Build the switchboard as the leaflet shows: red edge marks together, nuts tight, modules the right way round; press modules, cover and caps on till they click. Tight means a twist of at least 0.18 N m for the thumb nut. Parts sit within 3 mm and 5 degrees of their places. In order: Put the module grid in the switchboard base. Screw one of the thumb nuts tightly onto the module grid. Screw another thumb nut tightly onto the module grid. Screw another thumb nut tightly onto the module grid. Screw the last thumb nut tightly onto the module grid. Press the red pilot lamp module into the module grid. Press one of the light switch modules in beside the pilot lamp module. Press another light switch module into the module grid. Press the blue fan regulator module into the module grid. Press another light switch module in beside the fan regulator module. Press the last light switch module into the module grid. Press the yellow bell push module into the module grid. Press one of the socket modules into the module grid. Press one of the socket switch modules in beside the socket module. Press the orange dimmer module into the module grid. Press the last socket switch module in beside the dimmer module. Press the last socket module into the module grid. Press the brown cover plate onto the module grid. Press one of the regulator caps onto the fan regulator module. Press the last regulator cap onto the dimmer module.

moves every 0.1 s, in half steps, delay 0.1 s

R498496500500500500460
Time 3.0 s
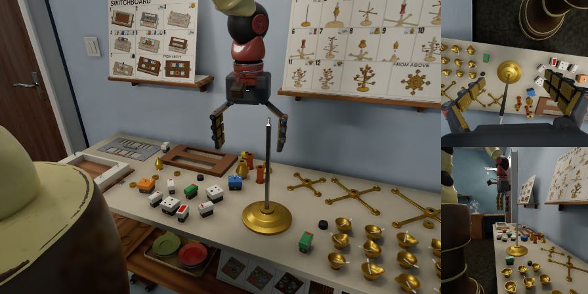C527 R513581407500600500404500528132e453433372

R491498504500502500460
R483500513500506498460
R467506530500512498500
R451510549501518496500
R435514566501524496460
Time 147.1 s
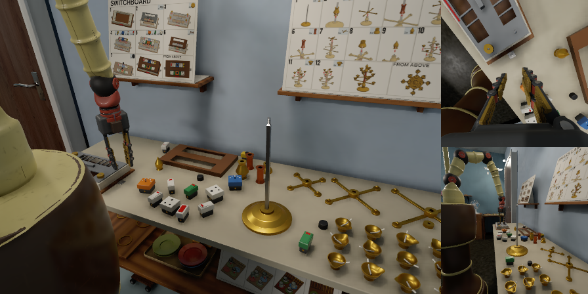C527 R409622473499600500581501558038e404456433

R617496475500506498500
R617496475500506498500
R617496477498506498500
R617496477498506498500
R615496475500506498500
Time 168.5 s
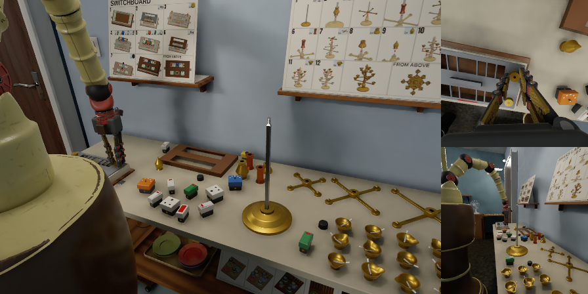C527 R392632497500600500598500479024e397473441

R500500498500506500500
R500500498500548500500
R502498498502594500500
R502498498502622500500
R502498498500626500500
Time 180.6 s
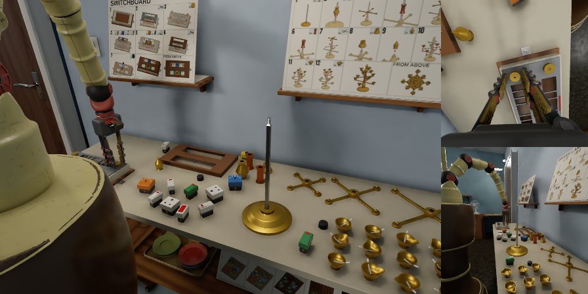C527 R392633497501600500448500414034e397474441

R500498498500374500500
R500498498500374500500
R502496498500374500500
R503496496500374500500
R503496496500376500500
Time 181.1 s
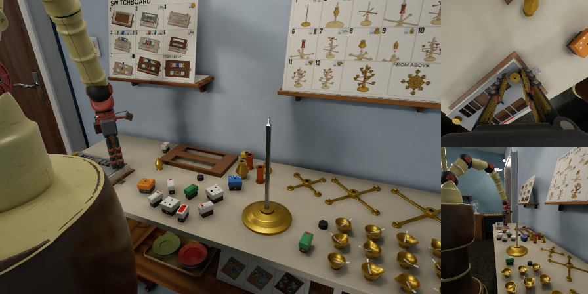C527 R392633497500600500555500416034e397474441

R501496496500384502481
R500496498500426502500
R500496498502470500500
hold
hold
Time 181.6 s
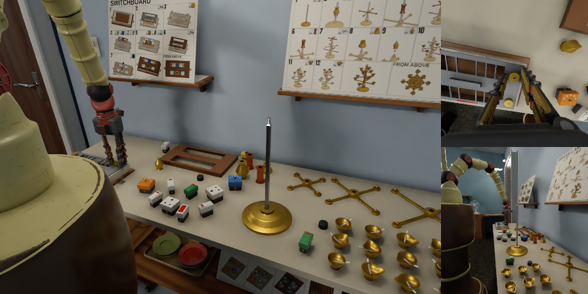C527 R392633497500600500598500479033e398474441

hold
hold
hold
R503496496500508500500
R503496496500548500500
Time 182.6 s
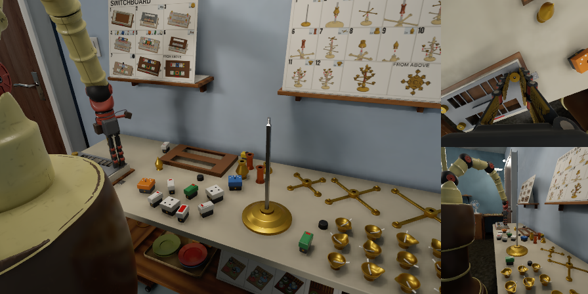C527 R392633497501600501546500411024e397474441

R501496496500626500500
R501496496500626500500
R500496498500626502500
R500498498500626502500
R500496498500626500500
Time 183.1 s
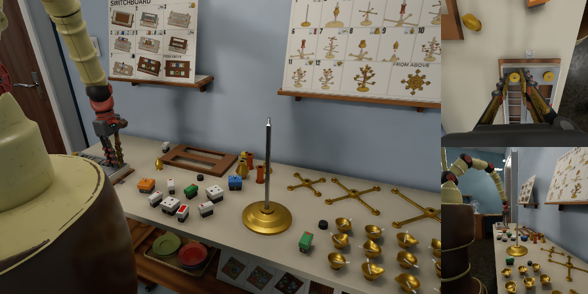C527 R392633496501600500449501414024e397474441

R500496498500626500500
R500496500500626500500
R500498500502626500500
R500498500502626500500
R500496500502626500500
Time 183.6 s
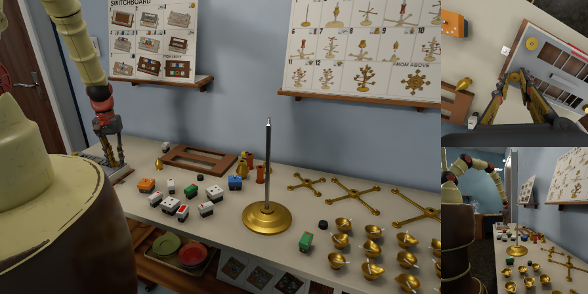C527 R392633496501600499400501508024e397474441

R502496502500626500500
R502496502502626500500
R502496500502626500500
R502496500502626500500
R504496501502626500500
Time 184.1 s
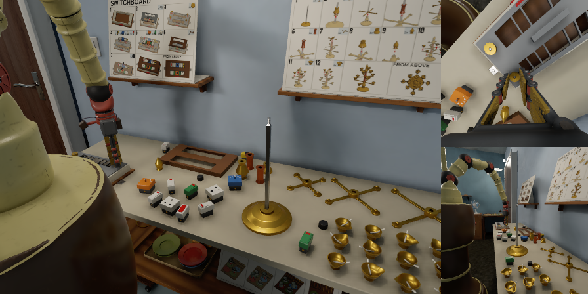C527 R392633496500600499475501597024e397474441

R504496501502626498500
R504496501500624498500
R504496499500616498500
R504496499502574500500
R504496499502530500500
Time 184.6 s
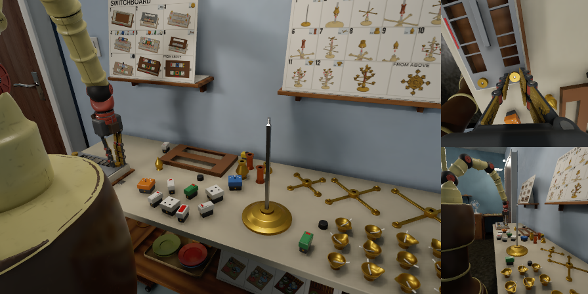C527 R392633496499600499566501575024e397474441

hold
hold
R504496499500500498515
R504496499500500498510
hold
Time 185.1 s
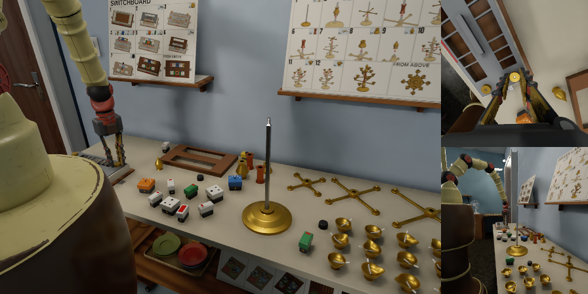C527 R392633496499600500576501565024e398474441

hold
hold
R503496496500498500500
R499496496500490500500
R499496496500450500500
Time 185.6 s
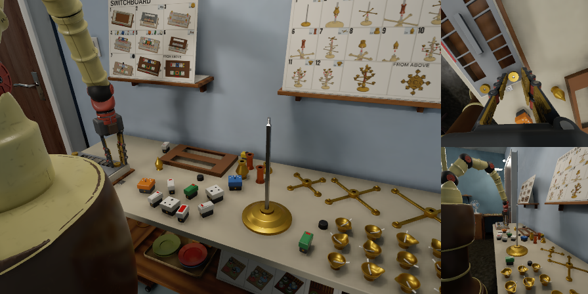C527 R392633497499600500576501565034e398474441

R500498498500406500500
R500498498500382500500
R500496498500376500500
R500496498500374500500
R501496496500374500500
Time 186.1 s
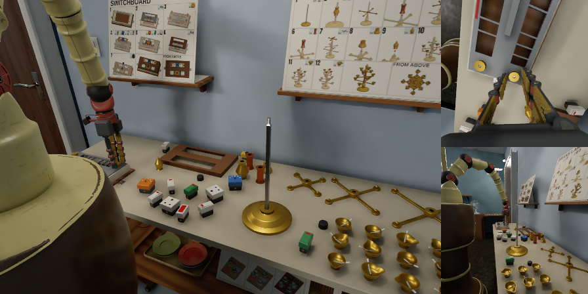C527 R392633496500600499498501600034e397474441

R501496496500374500500
R500496498500374500500
R502496498500374502500
R502498498500374502500
R502496498500374500500
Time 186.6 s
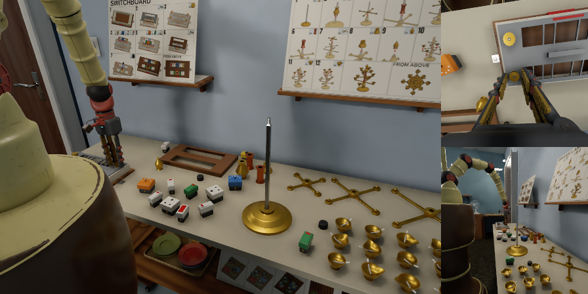C527 R392633496500600499409500541034e397474441

R500496498500374500500
R499494496500374500500
R501496496502374500500
R501496496502374500500
R502496498500374500500
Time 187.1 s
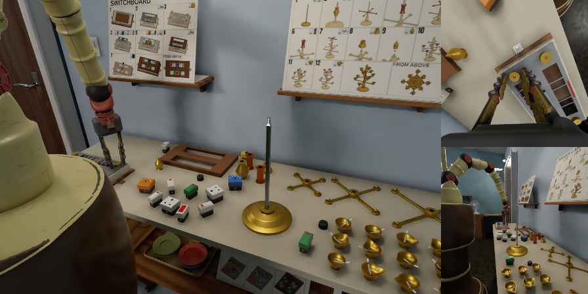C527 R392633496500600500423500436034e397474441

R502496498500374500500
R500496500500374500500
R500496498500376500500
R500496498500376500500
R501498496500374500500
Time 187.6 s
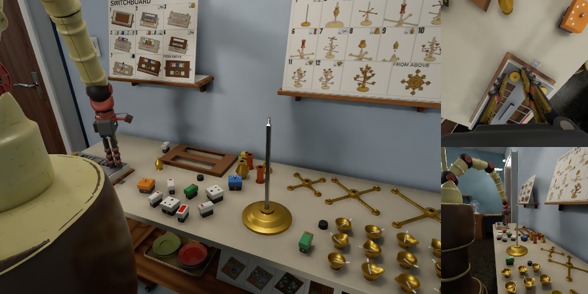C527 R392633497500600500524500403034e397474441

R501498496502374500500
R500496498502376500500
R502494498500384500481
R502494498500424500500
hold
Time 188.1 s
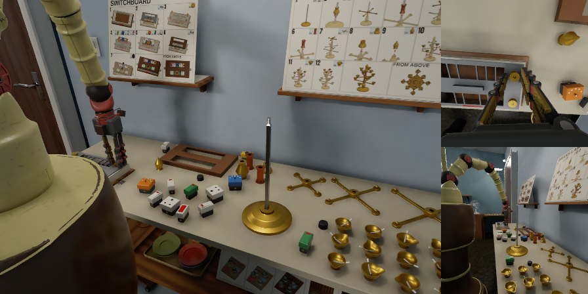C527 R392633497500600500597500477034e397474441

hold
hold
R500496498500500500500
hold
hold
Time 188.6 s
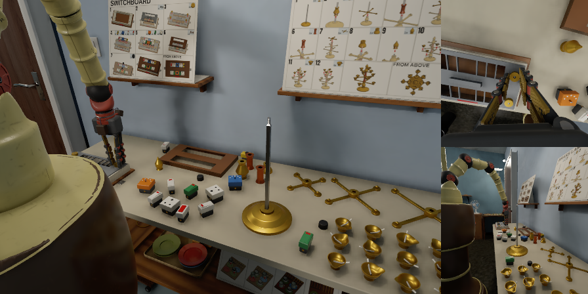C527 R392633497500600500598500479024e397474441

R501496496500508500500
R501496496500548500500
R501498496500594500500
R502498498500620500500
R502498498500624500500
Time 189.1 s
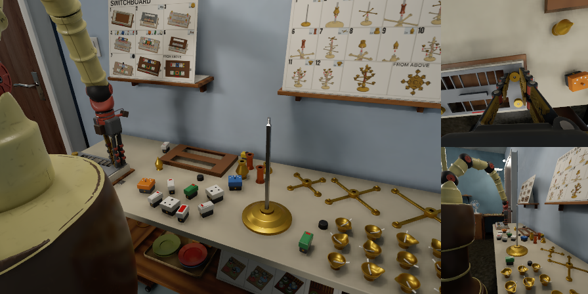C527 R392633497500600501572500431024e397474441

R502498498500626500500
R500498498500626500500
R500498498500626500500
R500498498500626500500
R500498498500626500500
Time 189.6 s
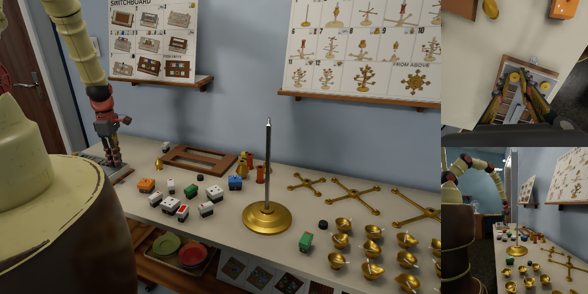C527 R392633496501600500480500402024e397474441

R500498498500626500500
R500498498502626500500
R500498498502626500500
R500498500502626500500
R500498500500626502500
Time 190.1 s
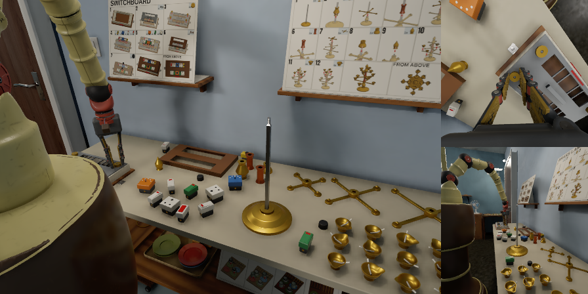C527 R392633496501600500403501475024e397474441

R500498500502626500500
R502498498502626500500
R502498498502626500500
R502498498500626500500
R502498498500626500500
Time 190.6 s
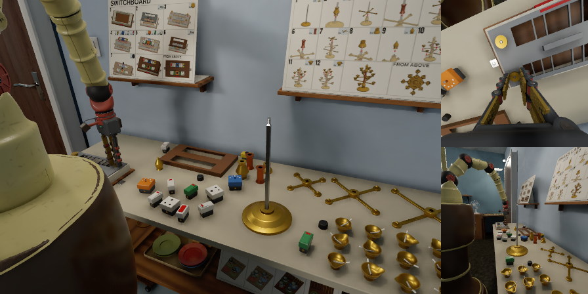C527 R392633496500600499435501576024e397474441

R502498500502626500500
R502498498502626500500
R502498498502626500500
R502498498500626500500
R502498498500616498500
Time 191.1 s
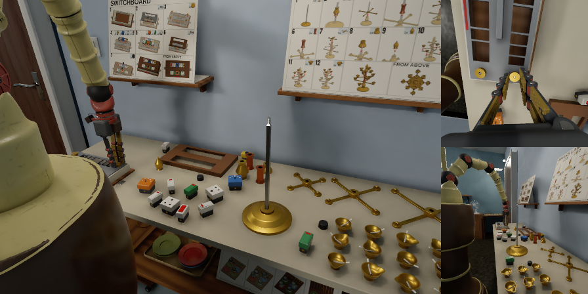C527 R392633496499600500540501591024e398474441

R502498498500574498500
R502498498500530500500
Re498502512
hold
hold
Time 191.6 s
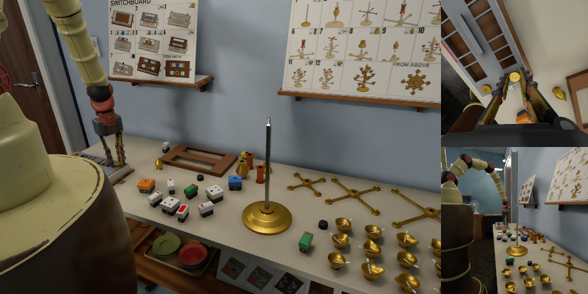C527 R392633496499600500576501565024e398474441

R502496498500498500515
R502496498500498500510
hold
hold
hold
hold
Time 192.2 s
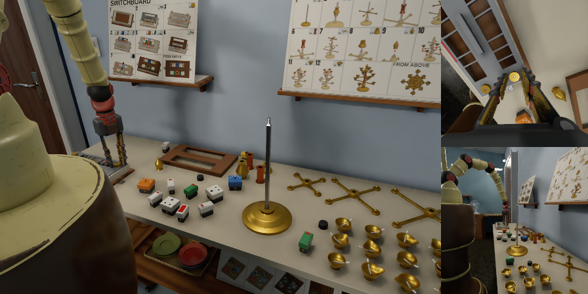C527 R392633496499600500576501565037e398474441

hold
hold
hold
R503498496502500500506
R503498496502492500500
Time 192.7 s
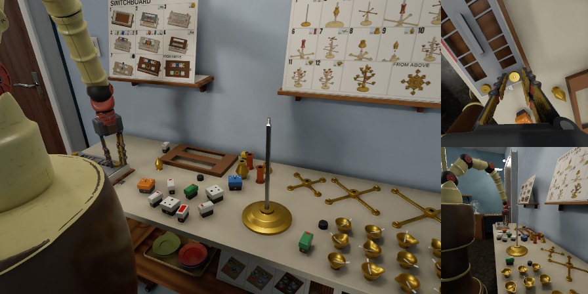C527 R392633496499600500576501565034e398474441

R501496496500452500500
R500496498500408500500
R500496498500382500500
R502496498500374500500
R502496498500374500500
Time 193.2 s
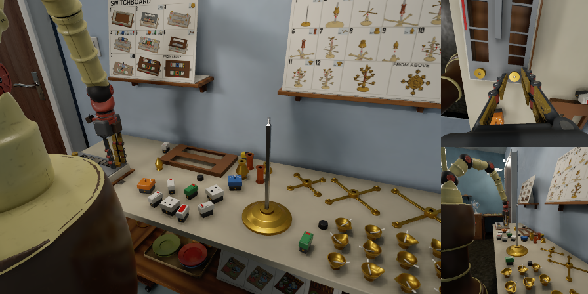C527 R392633496499600499509501600034e398474441

R503496496500374500500
R501498496500374500500
R500496498502374500500
R500496498500374500500
R503496496500374500500
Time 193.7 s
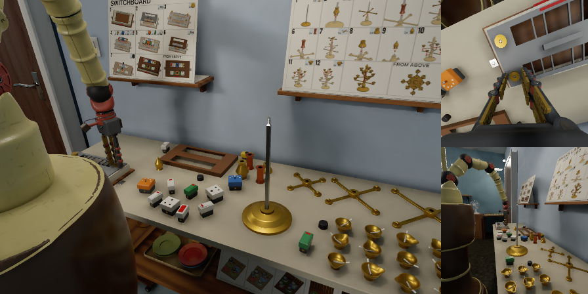C527 R392633496500600500420500561034e397474441

R501498496500374500500
R500498498500374500500
R500496498500374500500
R502496498500374500500
R503496496500374500500
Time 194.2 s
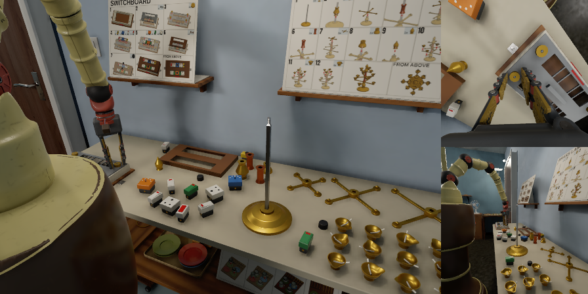C527 R392633496501600500417500445034e397474441

R501496496500374500500
R500496498500374500500
R500496498500374500500
R500496498500374500500
R500496498500374500500
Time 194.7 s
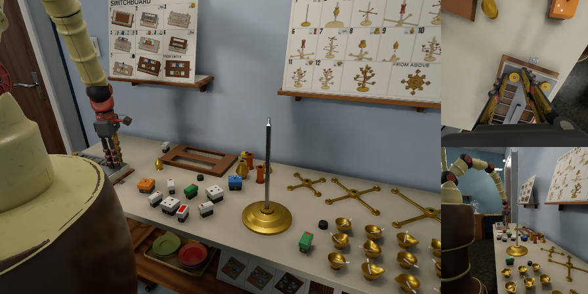C527 R392633496501600500514500401034e397474441

R500496498502376500500
R502496498500384502481
R502496498500426500500
R502496498500470500500
hold
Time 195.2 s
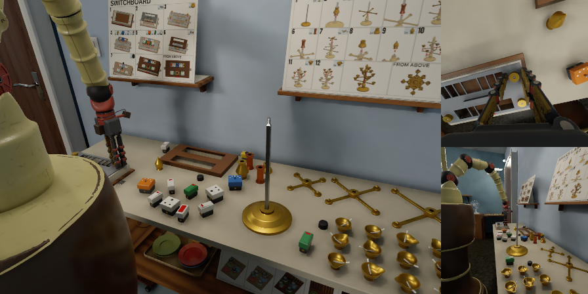C527 R392633497500600500579500439031e397474441

R500496498
hold
hold
hold
R501496496500508500500
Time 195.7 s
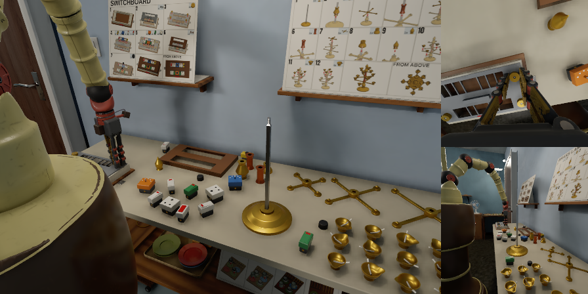C527 R392633497500600500579500439024e397474441

R501496496500548500500
R501496496500594500500
R501496496500620500500
R501496496500624500500
R501496496500626500500
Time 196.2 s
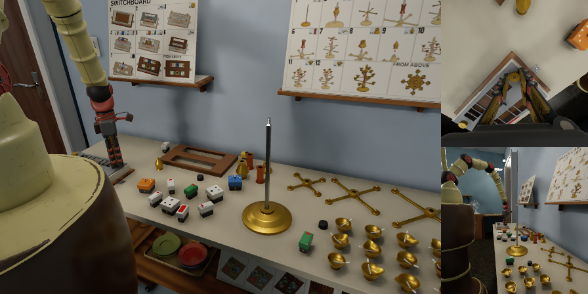C527 R392633496500600500514500401024e397474441

R501496496500626500500
R500496498500626500500
R500496498500626500500
R500496498500626500500
R500496498502626500500
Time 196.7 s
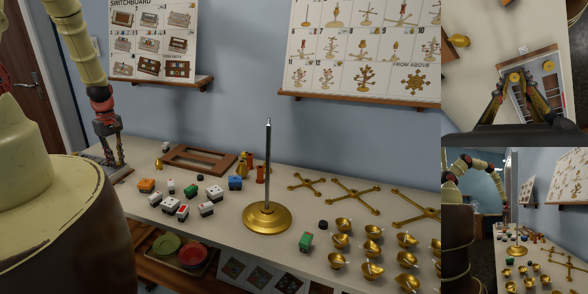C527 R392633496500600499417500444024e397474441

R500496498502626500500
R500496500500626500500
R502496500500626500500
R502496500500628500500
R502496498502628500500
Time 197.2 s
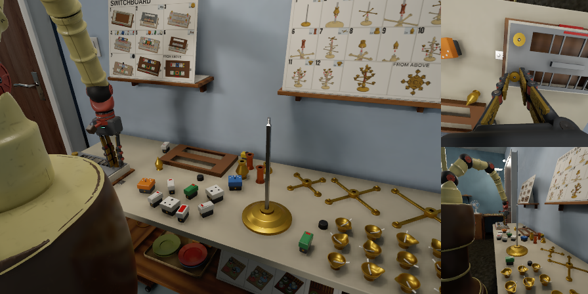C527 R392634496500600499414501551024e397475441

R502496498502626500500
R502496498500626500500
R502498498500626500500
R502498498500626498500
R502498498500626498500
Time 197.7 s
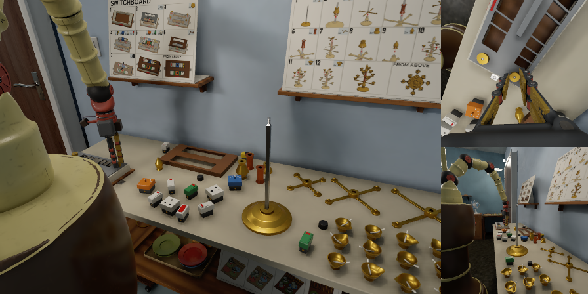C527 R392634496499600499508501600025e397475441

R502498498500626500500
R502498498502616500500
R502496498502576500500
hold
R502496498500506500500
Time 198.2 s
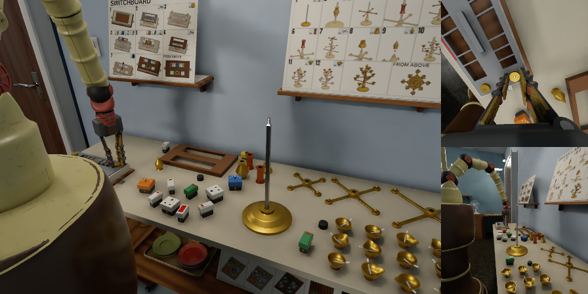C527 R392634496499600500575500566024e398474441

hold
R502496498500500500515
R502496498500500500509
hold
hold
hold
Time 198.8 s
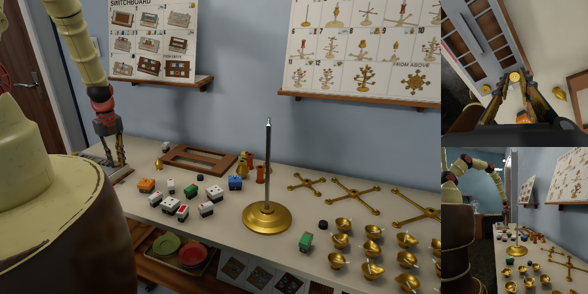C527 R392634496499600500576501565027e398475441

hold
hold
R501492496
R500484498
R500472498
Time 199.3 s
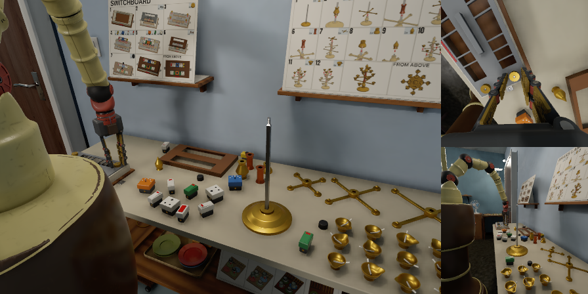C527 R392633496499600500576501565033e398474441

R503460496
R513456486500498500500
R526460471500494500524
R545468452500490500500
R562478437500488500500
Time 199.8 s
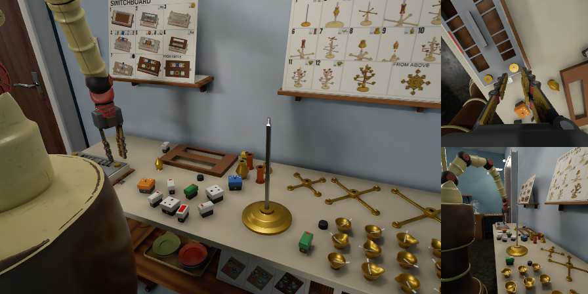C527 R395624493499600500574500567033e399467437

R572490427500484500500
R579498424500482500500
R580500419498482500500
R583498417498484500500
R583498415498484498500
